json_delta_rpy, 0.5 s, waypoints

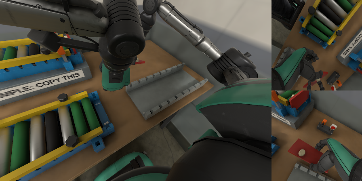R 494 -255 975, -37 23 -90, 93 2 -37, 54, tips 15 10 124, 23 79 126, 7 79 125, -10 43 56, -22 42 51. L 410 -116 1018, 87 -20 -45, 41 -21 89, 42, tips 15 -18 124, 21 -75 125, 4 -75 125, -13 -76 122, -28 -78 109. Base. Head -32 42. Camera 145 -45 1246, 50 -39 -77, -52 -85 9

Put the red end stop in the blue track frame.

{"right": {"position": {"x": -3.0, "y": 58.5, "z": 5.0}, "rotation": {"roll": 1.4, "pitch": 2.5, "yaw": -0.9}, "grip": 0.41, "thumb": {"thumb_x": 2.4, "thumb_y": 30.8, "thumb_z": -6.0}, "index": {"index_x": -0.8, "index_y": -16.1, "index_z": -2.3}, "middle": {"middle_x": -0.5, "middle_y": -14.1, "middle_z": -3.8}, "ring": {"ring_x": -0.2, "ring_y": 0.4, "ring_z": -0.3}, "little": {"little_x": 0.7, "little_y": -0.9, "little_z": 0.7}}, "left": {"position": {"x": -0.1, "y": 0.1, "z": 0.0}, "thumb": {"thumb_x": 0.1, "thumb_y": 0.1, "thumb_z": 0.0}, "index": {"index_x": 0.0, "index_y": -0.1, "index_z": -0.2}, "middle": {"middle_x": 0.0, "middle_y": -0.2, "middle_z": -0.1}, "ring": {"ring_x": 0.0, "ring_y": -0.5, "ring_z": 0.0}, "little": {"little_x": 0.1, "little_y": -0.4, "little_z": 0.1}}}
